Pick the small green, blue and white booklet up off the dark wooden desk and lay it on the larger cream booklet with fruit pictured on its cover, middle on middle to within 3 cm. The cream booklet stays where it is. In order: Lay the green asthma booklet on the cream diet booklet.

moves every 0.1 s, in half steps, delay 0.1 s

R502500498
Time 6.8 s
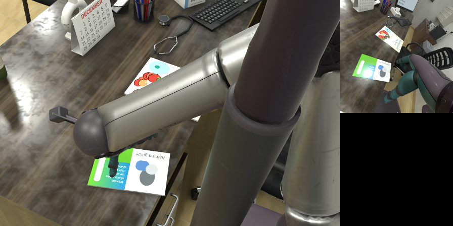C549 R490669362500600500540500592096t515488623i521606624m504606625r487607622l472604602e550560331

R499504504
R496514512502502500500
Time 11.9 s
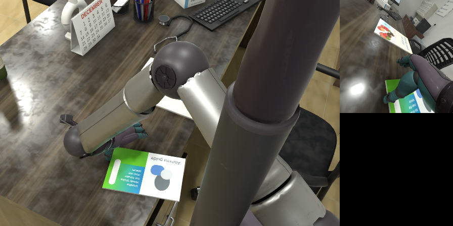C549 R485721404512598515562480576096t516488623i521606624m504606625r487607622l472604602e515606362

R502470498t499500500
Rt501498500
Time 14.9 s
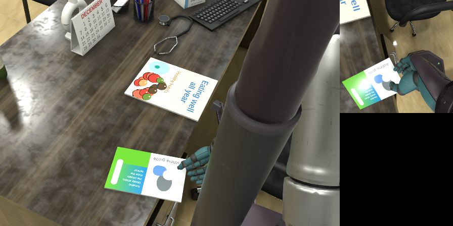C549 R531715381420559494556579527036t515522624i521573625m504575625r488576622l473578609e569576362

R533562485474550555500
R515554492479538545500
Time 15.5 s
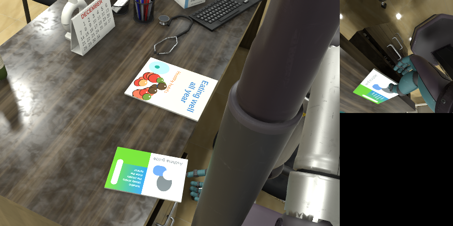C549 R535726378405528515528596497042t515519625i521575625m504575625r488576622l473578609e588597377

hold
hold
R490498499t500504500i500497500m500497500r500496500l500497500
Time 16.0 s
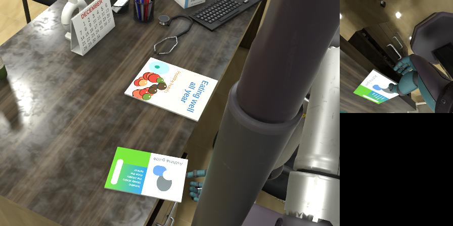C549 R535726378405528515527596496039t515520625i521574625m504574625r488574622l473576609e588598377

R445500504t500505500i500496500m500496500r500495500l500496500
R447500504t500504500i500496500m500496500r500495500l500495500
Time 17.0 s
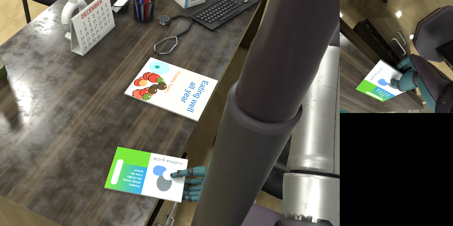C549 R524726380405528515527596496013t516533625i521562625m504562625r488557622l472561609e580599379

Rt500501500i500495500m500496500r500495500l500494500
Ri500495500m500496500r500499499l500494500
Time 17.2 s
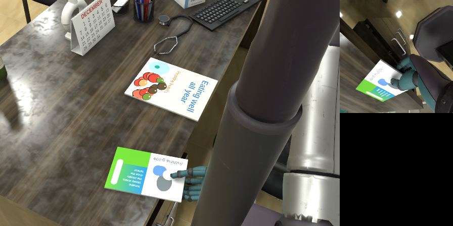C549 R524726380405528515527596496009t515535625i521558625m504559625r487554622l472558610e580599379

Rt500500499i500495500m500496500l501500499
Ri500495500m500496500
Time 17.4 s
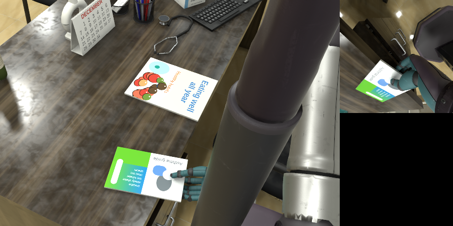C549 R524726380405528515527596496008t515533625i521556625m504557625r487553622l471555610e580599379

Ri500495500m500496500
Rm500495500
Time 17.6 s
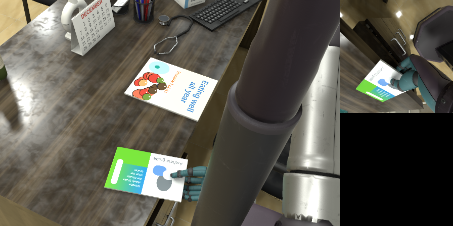C549 R524726380405528515527596496006t515533625i521553626m504555625r487554621l472557609e580599379

Rt500508498i500496498m500500499
Rt502521493i499490495m500497498r500498499
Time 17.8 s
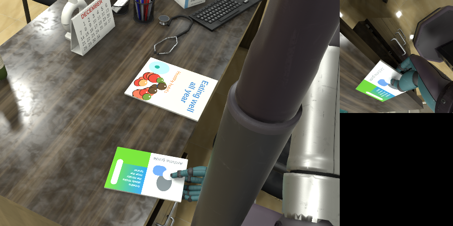C549 R524726380405528515527596496004t515533625i521552626m504552625r487554621l473557609e580599379

Rt504533486i498485492m500495496r501497499
Rt504532485i498483491m501492496r501496499
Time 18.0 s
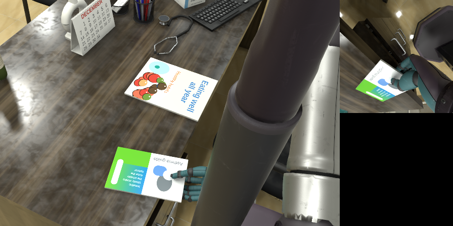C549 R524726380405528515527596496002t515536624i521552625m504553625r487554621l473557609e580599379

Rt504531485i500481491m501491496r501496498l500499500
R502494498r500495498
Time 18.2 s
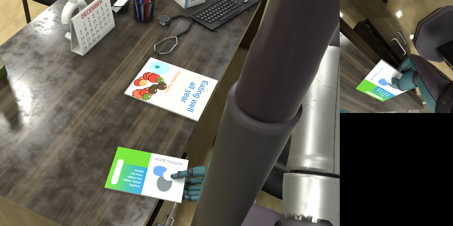C549 R524726380405528515527596496001t515537624i519552625m504553625r488554622l472558609e580599379

R502486498l500498500
R502468500
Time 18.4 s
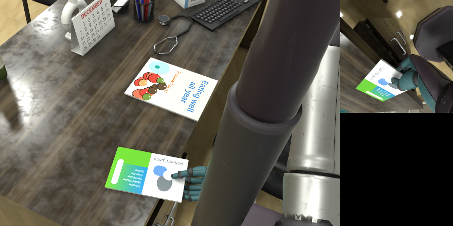C549 R524726380405528515527596496000t515537624i520552625m505553625r488554621l473557609e580599379

R501448504
R503428510
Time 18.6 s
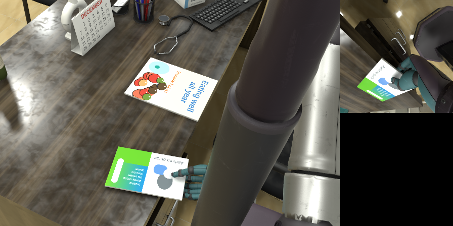C549 R524723380405528515527596496000t515538623i519553626m505553625r487553621l473556609e581597378

R503410519
R505408521
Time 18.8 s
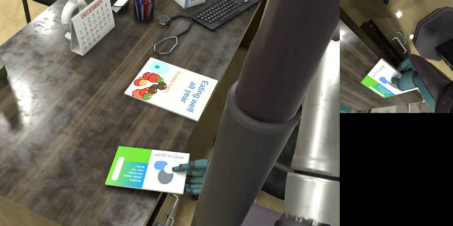C549 R524717381405528515527596496000t516538624i519553625m505552624r488551620l473556609e582591374

R505420521
R504444513
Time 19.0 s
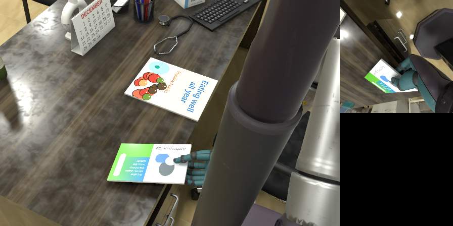C549 R524709383405528515528596496000t516537624i519553625m505551624r488550620l473556609e584584368

R501468506
hold
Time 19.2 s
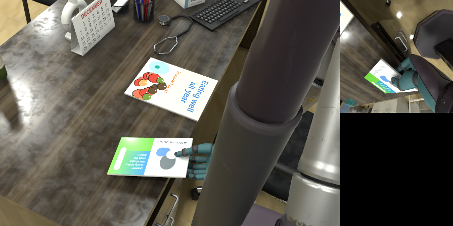C549 R525705384405528515528596496000t516537624i519553625m505551624r488550620l473556609e583578363

hold
Ri500480490m500494496r501500500l500499500
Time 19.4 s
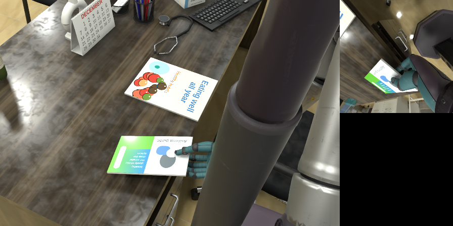C549 R524704385405528515528596496000t516537624i519553625m505551624r488550620l473556609e583577361

hold
R502498500
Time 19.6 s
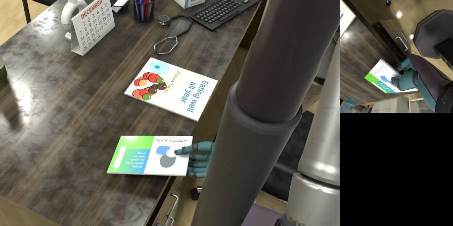C549 R524704385405528515528596496000t516537624i520552625m504551624r488551620l473555609e583577361

R504496513502502502500
R508496531502504502500
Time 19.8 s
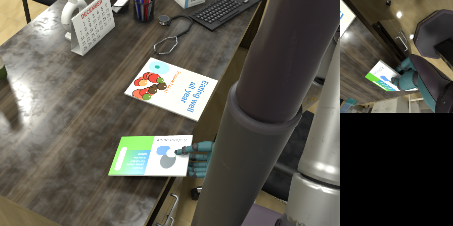C549 R524704385405528515528596496000t516537624i520552625m504552623r489551620l473555609e583577361

R513494561500506500500t502531485i499481491m500494498r499500500l500499500
R519490590500508500500
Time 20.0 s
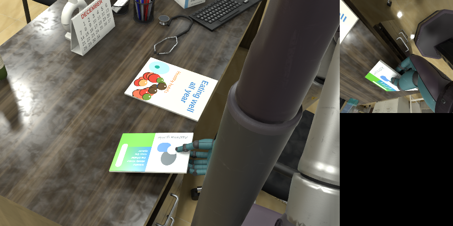C549 R525703388405527516527596496000t516537624i520552625m504552624r489551620l473555609e583577361

R524488611500510500500
R527486623502512500500
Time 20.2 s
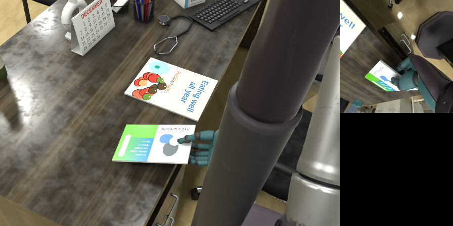C549 R527703396406528519527596495000t516537624i520552625m504552624r488552621l473554609e582577362

R528486627502514500500
R530486628502514500500
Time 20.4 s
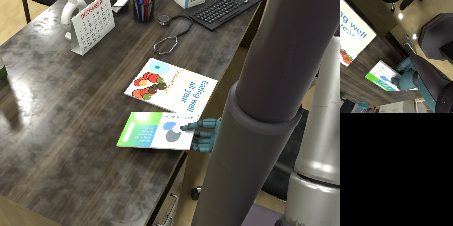C549 R529702407406528522527596494000t516537624i520552625m504552624r487552621l473554609e580578363

R530486630500514500500e474526528
R528486629500512502500e473532532
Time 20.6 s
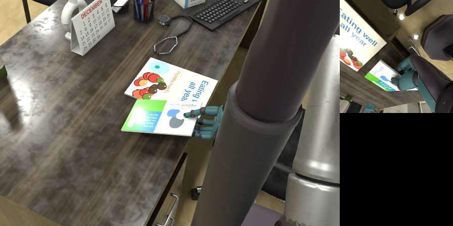C549 R531701418407528526527596493000t516537624i520552625m504552624r487552621l473554609e578580365

R526488629500512502500
R526490625502512500500
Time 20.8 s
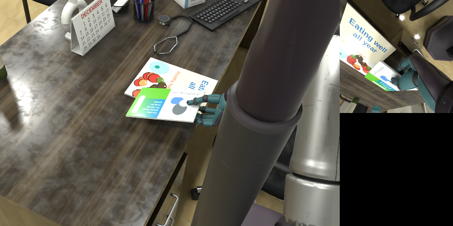C549 R534700430408528529526596492000t516537624i520552625m504552624r487552621l473554609e576582368

R527494619502512500500
R524500611502512500500
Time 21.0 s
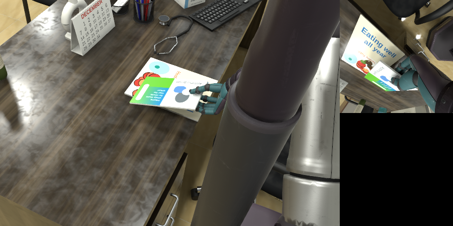C549 R536699441409528532526596491000t516537624i520552625m504552624r487552621l473554609e574586371

R522508600500512500500
R518514587500510500500
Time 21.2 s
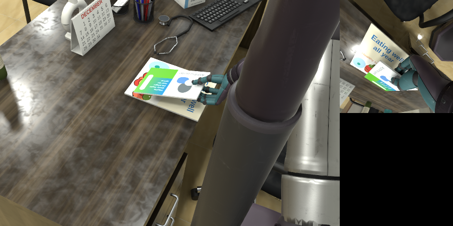C549 R538700450410528535526596490000t516537624i520552625m504552624r487552621l473554609e573590374

R515512567502508500500
R511508546502506500500
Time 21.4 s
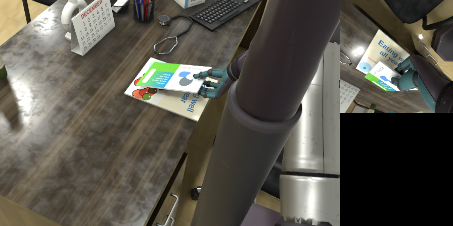C549 R539701458411528537526596489000t516537624i520552625m504552624r487552621l473554609e572594377

R509504524
hold
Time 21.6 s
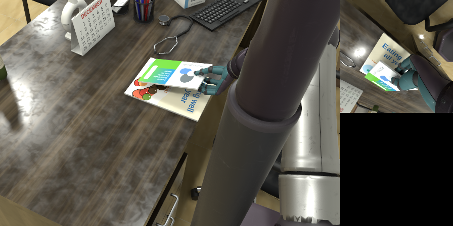C549 R540702462412528538526596489000t516537624i520552625m504552624r487552621l473554609e572598379

Rt501530485m501494497r500498499l500499500
hold
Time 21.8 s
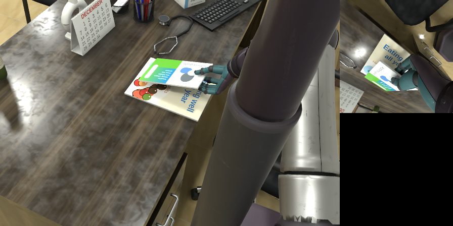C549 R541702462412528539526596489000t516537624i520552625m504552624r487552621l473554609e572599380

hold
R500506500500500500500
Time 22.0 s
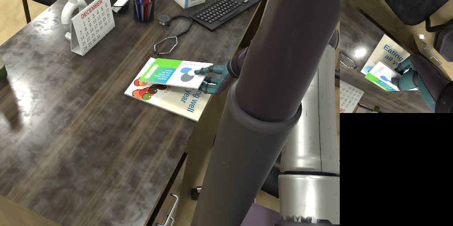C549 R541702463412528539526596489000t515537624i520552625m505552624r487551620l473553609e572599380

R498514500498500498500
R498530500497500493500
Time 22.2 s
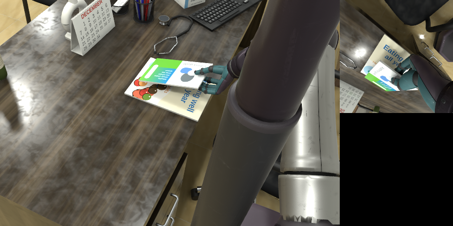C549 R541703463412528539526596489000t515537624i520552625m505552624r487551620l473553609e572599380

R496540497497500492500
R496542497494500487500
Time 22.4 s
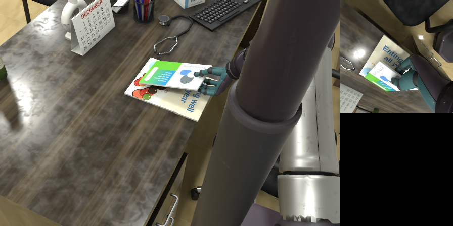C549 R540706463413530539528595488000t515537624i520553625m505552624r487551620l473553609e571600380

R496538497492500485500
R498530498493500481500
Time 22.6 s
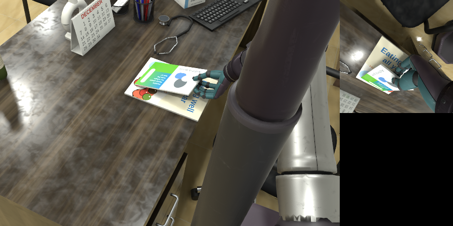C549 R540710463414534538531594486000t514538623i521553626m505553625r487553621l473553609e570602382

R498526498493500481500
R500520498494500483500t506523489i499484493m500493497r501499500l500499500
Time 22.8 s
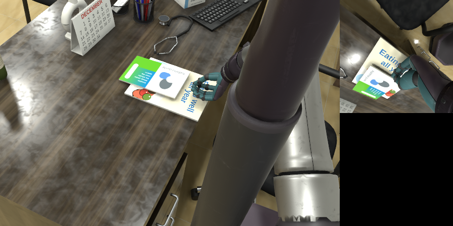C549 R540713463416540537536592484000t512546620i521549624m505552624r487550620l473553609e566604382

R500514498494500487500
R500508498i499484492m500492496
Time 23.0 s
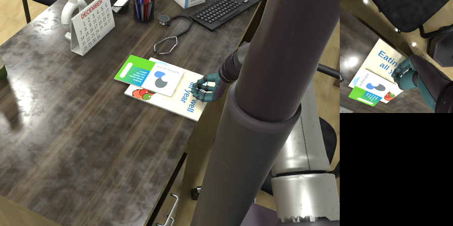C549 R540715463418544536541590483000t512546621i520550625m504552625r488550620l473553609e563605382

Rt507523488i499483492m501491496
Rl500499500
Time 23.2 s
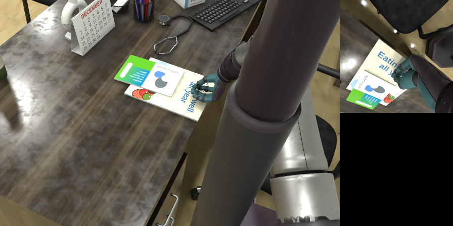C549 R540716463419547536543588481000t512546621i520549625m504552625r488550620l473552609e561606383

hold
Rt505519491i499487494m500495497
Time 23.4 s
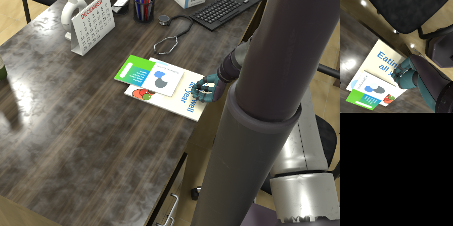C549 R540716463419547535543588481000t513547621i521549625m505552625r488550620l473552609e561606383

Rt516525487i501507502m499501501r499502501
Rt531530483i504545503m498533508r497519506l496507501
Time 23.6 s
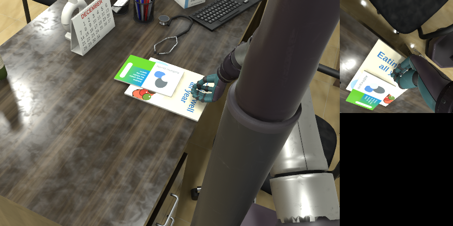C549 R540716463419547535543588481000t514548621i524547624m505553625r488550620l473551609e561606383

Rt539534474i505574492m498572499r495554504l487529501
Rt538535466i503580470m500588482r495581486l484551492
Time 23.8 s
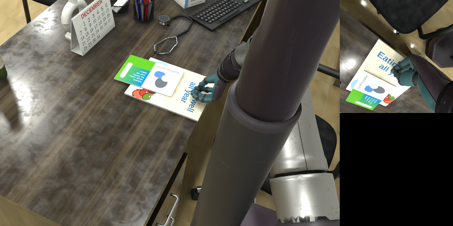C549 R540716463419547535543588481000t530564615i527575630m503569631r486560624l471555610e561606383

R505506495t514533463i505563468m500571475r498570476l490557481
Rt505521475i502551469m501559473r497550471l498543477
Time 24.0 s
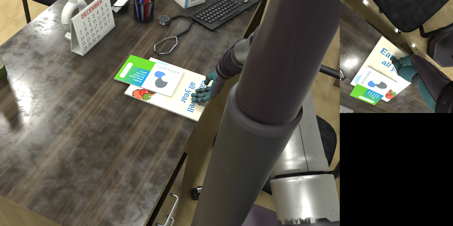C549 R537711464418545536541590483000t555586593i527600626m502598633r484601625l459589608e561604382

Ri502531481m501545476r498533480l500520485
R506506503500500500500t500500501i497507497m501532484r498525485l501507493
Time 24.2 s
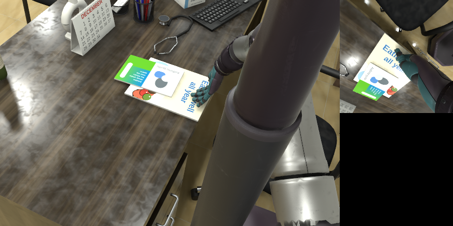C549 R536708465418544536541590484000t557601575i527612621m503607632r484613620l459617592e560604382

Rt500488510i493483506m501490497r500493500l501489508
Rt492471515i490453508m501451482r504446491l509451515
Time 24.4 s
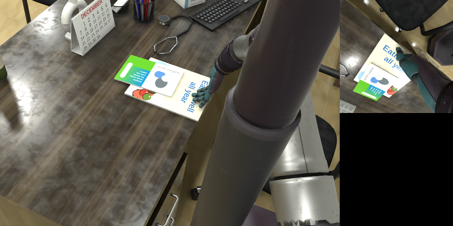C549 R536708465418544536540590483000t556602576i526614620m502610629r483615619l459619589e560604382

R506508499t479458509i492437504m503435453r507427463l517423490
R496494499t468454496i498450498m503450447r506441447l516435466
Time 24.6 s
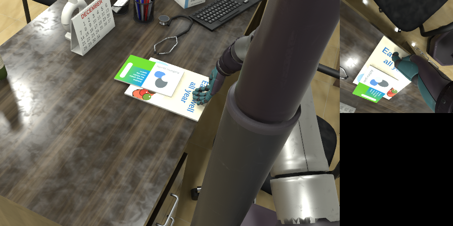C549 R538710465418544536540590482000t551585588i518585629m503577623r486581619l464589604e561604382

R492486497506496499500t476469493i500477496m502482466r503477456l514468457
R488470498513488494500t486482494i500494498m501497491
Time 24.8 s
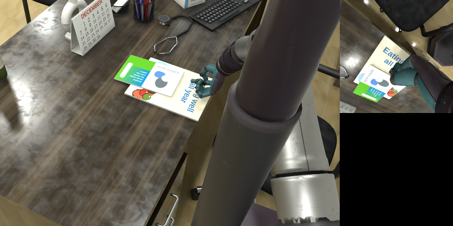C549 R537710465418544536541590483000t532556585i517552626m506545582r490541578l476541575e561604382

R485450504524476489500t494495498i500497499m500499496r500500494l501499494
R476432509539462483500t499498499l500500497
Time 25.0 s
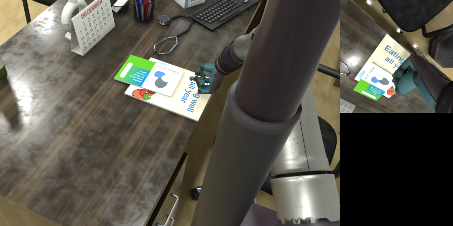C549 R536707465417544535543590488000t524546581i517549625m506544579r490540568l478539561e561602381

R469430516549450481500t498499499m500500496
R458448522556442478500t499499499
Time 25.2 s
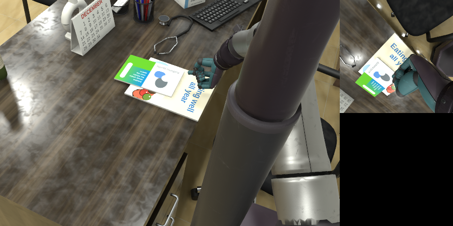C549 R534702466415544530547588504000t523545581i517548625m506543575r490541566l478539561e560599379

R453470517556440474500t499500500
R451486503553440471500t499500500
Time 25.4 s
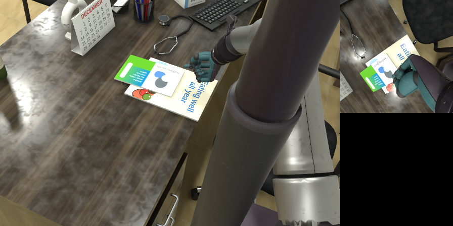C549 R530697468414545522550582527000t522544580i517547624m506544575r490541566l478539560e561596377

R451492489549440469500
R453494489549442467500
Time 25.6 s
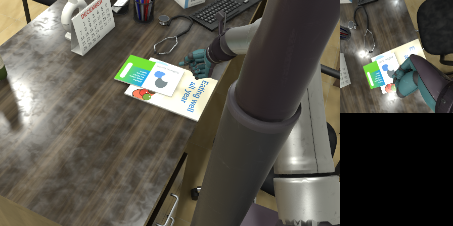C549 R526697468415550514550572547000t522544580i517547624m506544575r490541566l478539559e562595377

R452494499552442465500
R445494516556444466500
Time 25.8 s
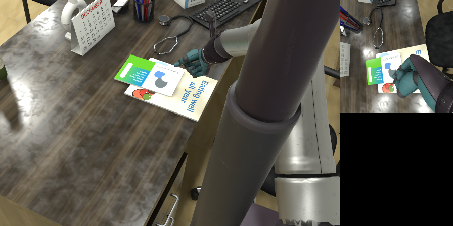C549 R522697467418557508547559565000t521544580i517547624m506544575r490541566l478539559e564594377

R439494530558444464500
R431494544562448463500
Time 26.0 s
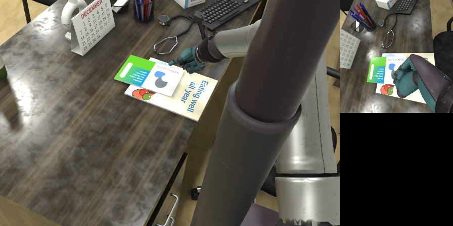C549 R517697469423564504540543581000t521544580i517547624m506544575r490541566l478539559e565595377

R424494552562450461500
R420494553564454461500
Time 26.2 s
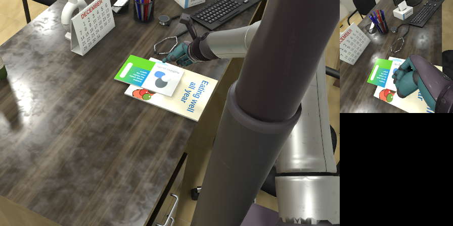C549 R512697473430571504530524593000t521544580i517547624m506544575r490541566l478539559e567598379

R420494547563458459500
R424494535561462458500
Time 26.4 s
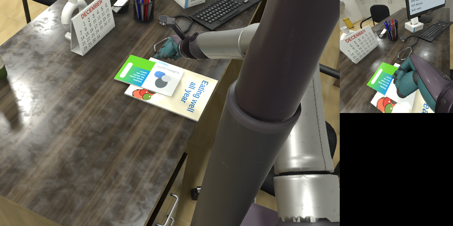C549 R505697477438578509518503598000t521544580i517547624m506544574r490541566l478539559e566602381

R427498528557466458500
R428508524554470459500
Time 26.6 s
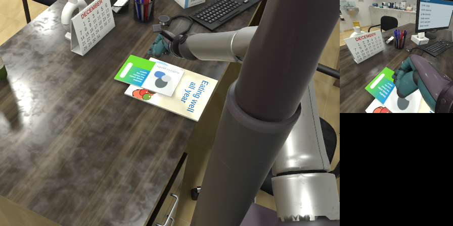C549 R499697481447583516506485599000t521544580i517547624m506544574r490541566l478539559e564606383

R425520528550474461500
R421532531548480463500
